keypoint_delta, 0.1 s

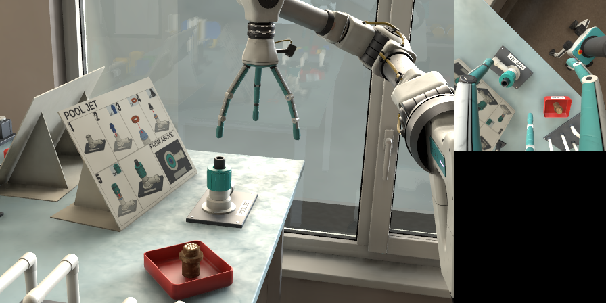R 75 405 1400, 0 100 0, -1 0 -100, 175, tips 0 -96 200, 84 48 200, -83 48 200. Base. Camera 638, 1 31 95, 100 -2 0

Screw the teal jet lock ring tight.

R508497495502501498502500498i500500500m500500500 B500500500
